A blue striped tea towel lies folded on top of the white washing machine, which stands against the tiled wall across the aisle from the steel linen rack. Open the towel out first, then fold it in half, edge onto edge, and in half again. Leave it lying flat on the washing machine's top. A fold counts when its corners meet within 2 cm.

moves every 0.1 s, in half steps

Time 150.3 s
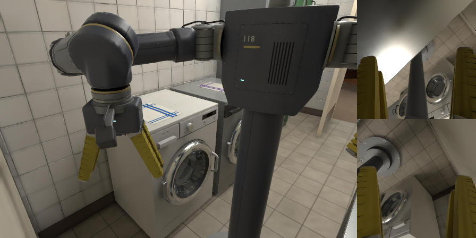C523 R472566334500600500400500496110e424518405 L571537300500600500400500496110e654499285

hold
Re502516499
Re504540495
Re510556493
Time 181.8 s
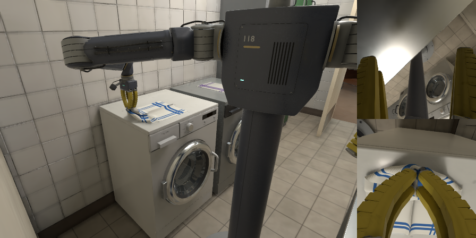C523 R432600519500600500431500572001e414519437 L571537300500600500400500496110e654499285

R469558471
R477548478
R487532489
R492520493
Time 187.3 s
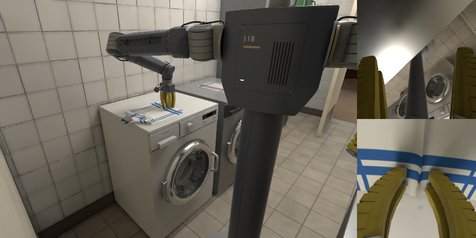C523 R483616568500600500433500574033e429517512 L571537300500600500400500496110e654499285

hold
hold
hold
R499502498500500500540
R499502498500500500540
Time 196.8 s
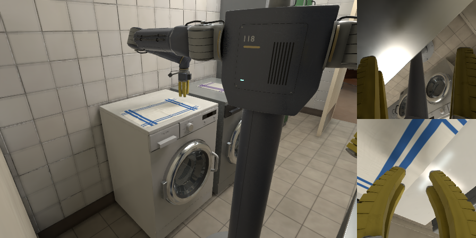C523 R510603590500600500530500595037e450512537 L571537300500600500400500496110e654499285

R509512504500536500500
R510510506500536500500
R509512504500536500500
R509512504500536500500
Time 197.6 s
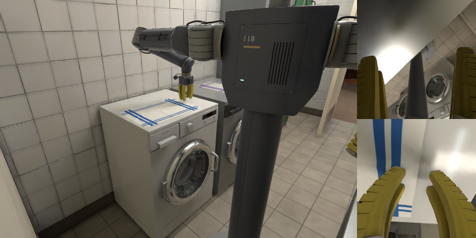C523 R513611592500600500574500567037e455512542 L571537300500600500400500496110e654499285

R500536500
R500524500
R500512500
R500504500
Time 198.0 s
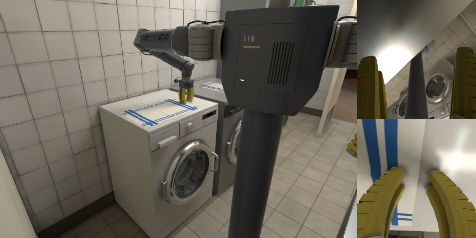C523 R513616592500600500575500566037e457514543 L571537300500600500400500496110e654499285

hold
hold
R494506494502500499462
R487506489
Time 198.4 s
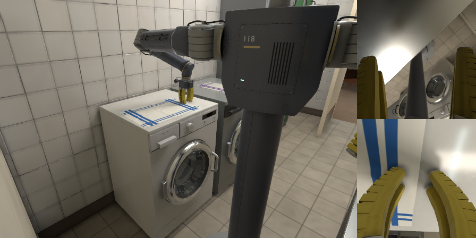C523 R513616592500600500575500566037e457514543 L571537300500600500400500496110e654499285

R483508484
R483510484
R487510489
hold
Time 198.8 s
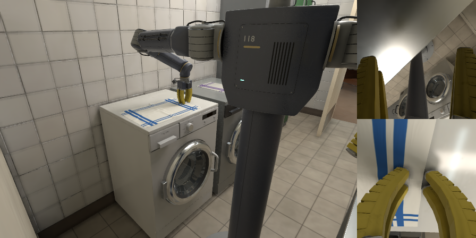C523 R511616589500600501575500566025e454514540 L571537300500600500400500496110e654499285

hold
hold
hold
hold
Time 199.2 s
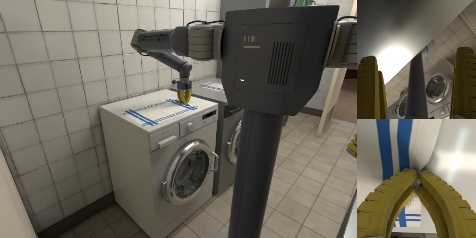C523 R510617589500600501575500566000e453514540 L571537300500600500400500496110e654499285

hold
hold
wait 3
R497496499
R494486497
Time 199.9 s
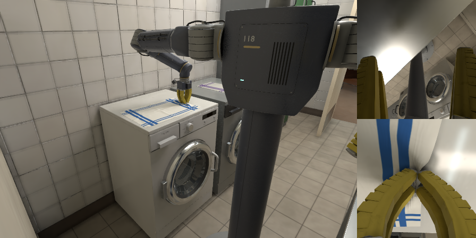C523 R510616589500600501575500566000e453514540 L571537300500600500400500496110e654499285

R489468492
R485450488498500501500
R479436482
R473426476
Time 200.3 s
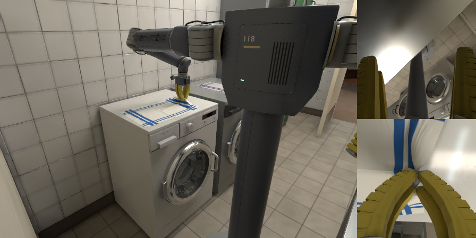C523 R507607586500600500575500566000e447512535 L571537300500600500400500496110e654499285

R466420470
R463418470
R466422470
R470430473
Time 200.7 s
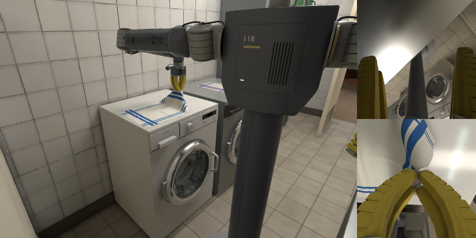C523 R500590580500600501575500566000e437512523 L571537300500600500400500496110e654499285

R478448480
R485466488
R493484495
hold
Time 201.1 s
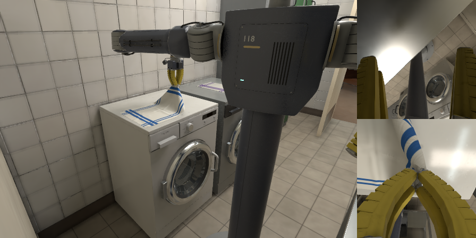C523 R496582577500600500575500566000e433513518 L571537300500600500400500496110e654499285

hold
hold
hold
hold
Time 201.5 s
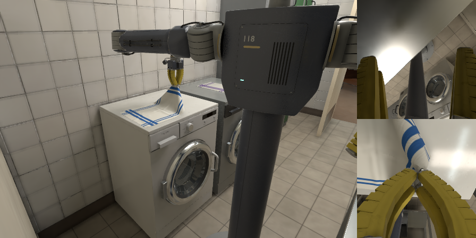C523 R496581577500600500575500566000e433513519 L571537300500600500400500496110e654499285

hold
hold
hold
hold
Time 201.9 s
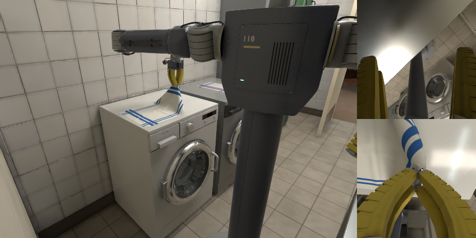C523 R496582577500600500575500566000e433513519 L571537300500600500400500496110e654499285

hold
hold
hold
hold
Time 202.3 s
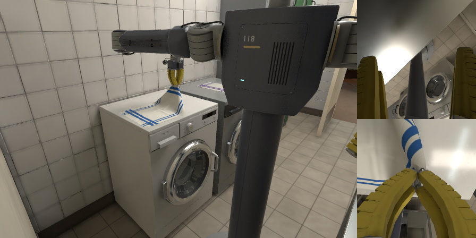C523 R496582577500600500575500566000e433513519 L571537300500600500400500496110e654499285

hold
hold
hold
hold
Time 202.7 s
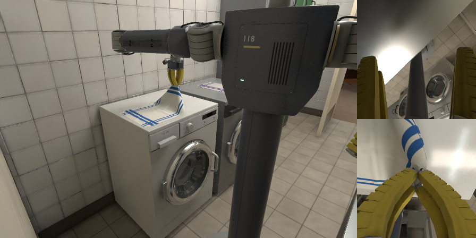C523 R496582577500600500575500566000e433513519 L571537300500600500400500496110e654499285

hold
hold
hold
hold
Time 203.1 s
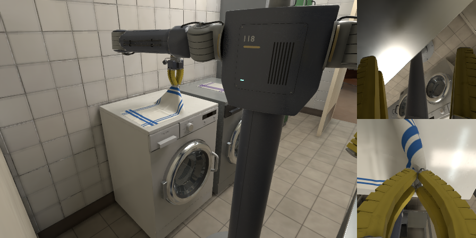C523 R496582577500600500575500566000e433513519 L571537300500600500400500496110e654499285

hold
hold
hold
hold
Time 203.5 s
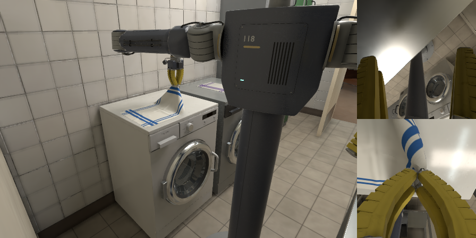C523 R496582577500600500575500566000e433513519 L571537300500600500400500496110e654499285

hold
hold
R492494493
R482486483
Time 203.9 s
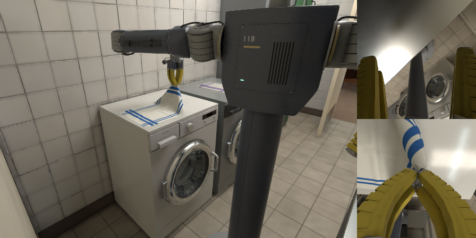C523 R495581576499600500575501566000e433513518 L571537300500600500400500496110e654499285

R465472469
R452462457
R443456449
R440456446
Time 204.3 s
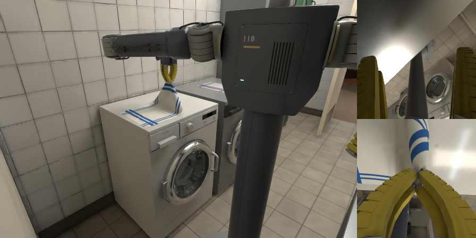C523 R485572566500600500575500566000e426518506 L571537300500600500400500496110e654499285

R438462442
R435474442
R436498443e471526420
R438520447
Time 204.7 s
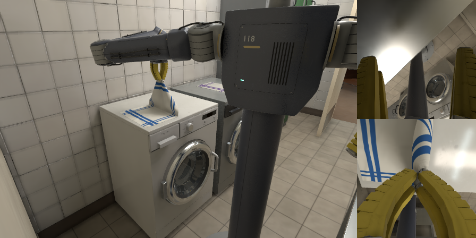C523 R471569554500600500575500566000e419523489 L571537300500600500400500496110e654499285

R443542449
R445556452
R449566455
R449568455
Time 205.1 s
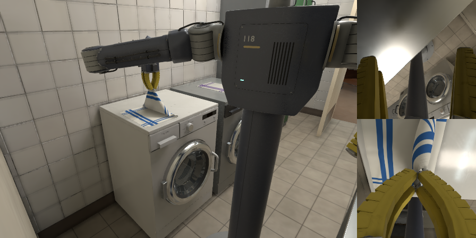C523 R460581544500600500575500566000e416528472 L571537300500600500400500496110e654499285

R449568455e496530425
R449566455500500500500
R452564457
R453564459
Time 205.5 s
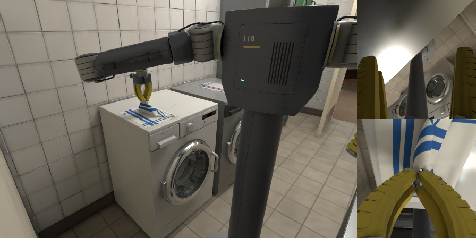C523 R449596534500600500575500566000e415534457 L571537300500600500400500496110e654499285

R457560462500500500500
R462554466
R466550470
R467548472e509524461
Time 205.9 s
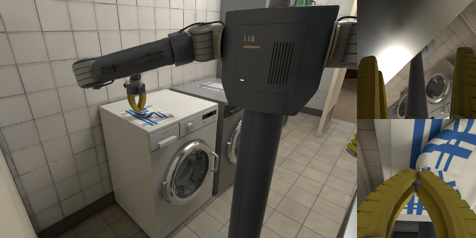C523 R441608527500600499575500566000e416538446 L571537300500600500400500496110e654499285

R471544475
R478536480
R486524487
R492516493
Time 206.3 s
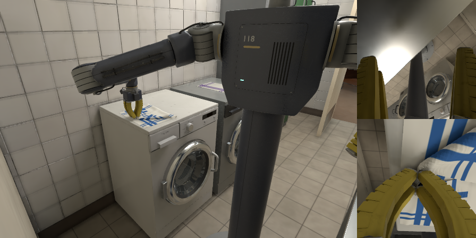C523 R437614523500600500575500566000e418541441 L571537300500600500400500496110e654499285

hold
hold
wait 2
R500500500500500500540
R500500500500500500540
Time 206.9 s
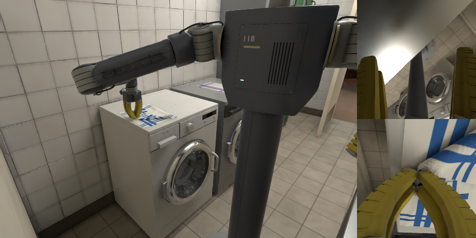C523 R437615523500600500575500566000e418542440 L571537300500600500400500496110e654499285

R500500500500500500540
R500500500500500500540
R500500500500500500540
R500500500500500500540
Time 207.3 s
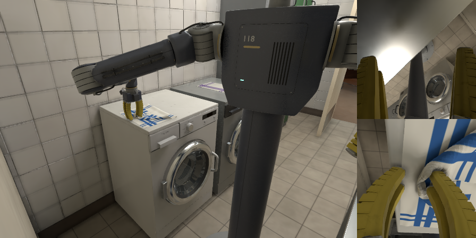C523 R437615523500600500575500566045e418542440 L571537300500600500400500496110e654499285

R500500500500500500532
hold
hold
hold
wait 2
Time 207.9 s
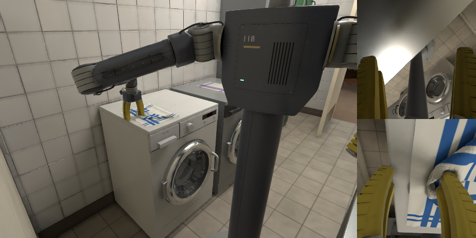C523 R437615523500600500575500566071e418542440 L571537300500600500400500496110e654499285

R500496500
R500486500
R500470500500498500500
R501456502500496500500
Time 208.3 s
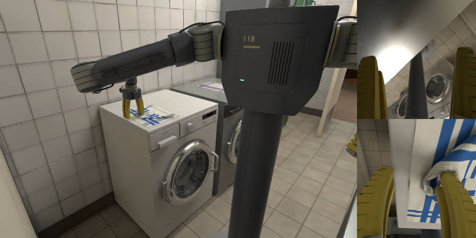C523 R437610523500600500574500567071e417540440 L571537300500600500400500496110e654499285

R507454505500492500500
R512464510500482500500
R516476517500474500500
R520484521500466500500
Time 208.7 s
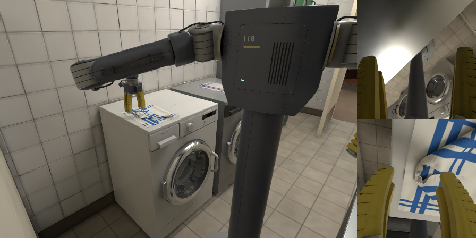C523 R439603526500600500564500577071e417538442 L571537300500600500400500496110e654499285

R524490524500462500500
R524492524500462500500
R523492522500462500500e505526527
R523492522500462500500
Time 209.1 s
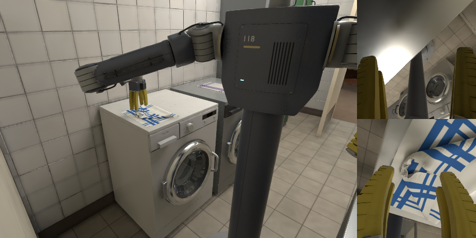C523 R444601531500600500539500592071e417542448 L571537300500600500400500496110e654499285

R524494524500462500500
R524494524500462500500
R523492522500462500500
R523490522502464499500
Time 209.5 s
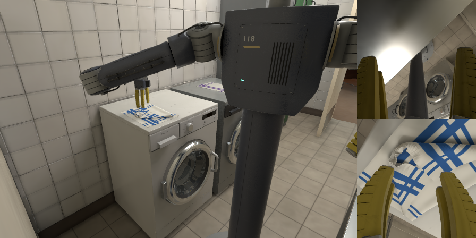C523 R449600536500600500511500599071e418546455 L571537300500600500400500496110e654499285

R524492524502464499500
R523494522500462500500
R524492524500462500500
R524492524500462500500
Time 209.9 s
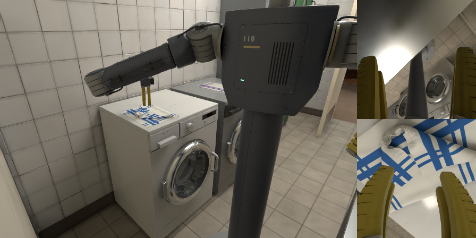C523 R454598541500600500483500599071e420550461 L571537300500600500400500496110e654499285

R525492521499462498500
R523492522500462500500
R524492524500462500500
R524492524500462500500e513520534
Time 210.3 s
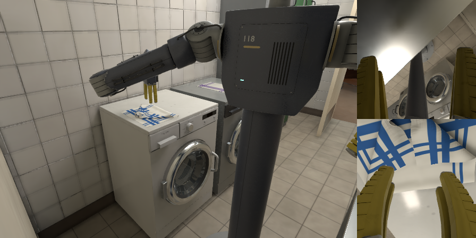C523 R459596545500600500456500590071e421552469 L571537300500600500400500496110e654499285

R523492522500464500500
R522492520500466500500
R518494517500470500500
R512496514502478499500
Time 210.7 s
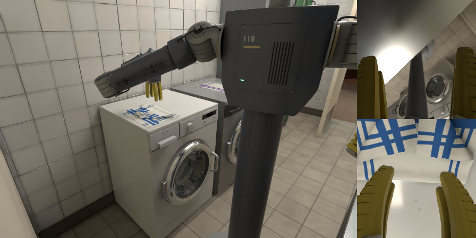C523 R464595550500600500436500577071e424555475 L571537300500600500400500496110e654499285

R508498507500488500500
R504498503500496500500
hold
hold
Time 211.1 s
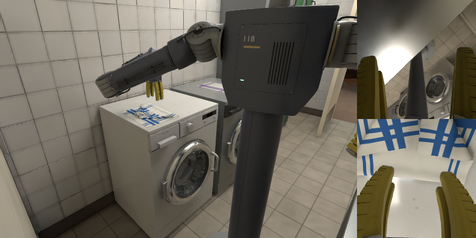C523 R464595550500600500433500575071e424556477 L571537300500600500400500496110e654499285

hold
Re495486498
Re487470498
Re484460499
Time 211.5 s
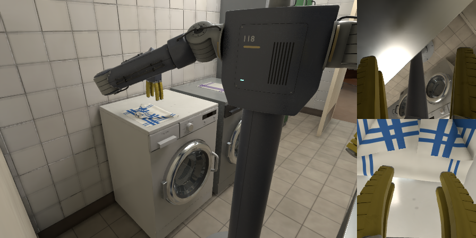C523 R464595550500600500434500575071e423553477 L571537300500600500400500496110e654499285

Re484458499
Re484456499
Re487456500
R500500500e488456502
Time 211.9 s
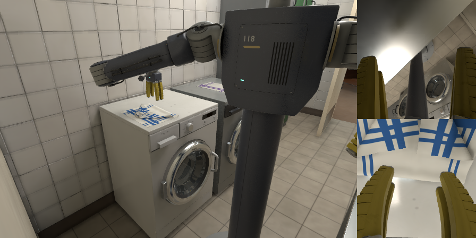C523 R464595550500600500434500575071e420543477 L571537300500600500400500496110e654499285

Re488454502
Re488454504
Re491454505
Re491454505
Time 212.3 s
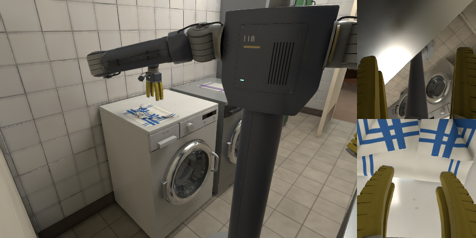C523 R464595550500600500433500575071e418534478 L571537300500600500400500496110e654499285

Re494454506
Re495456507
Re495456507
Re498456508
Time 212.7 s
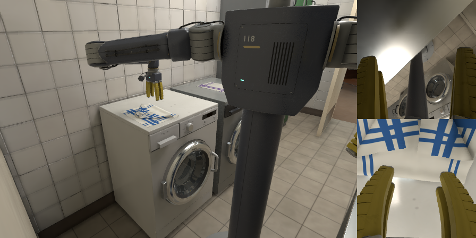C523 R464595550500600500434500575071e416524480 L571537300500600500400500496110e654499285

Re498456508
Re499464507
hold
hold
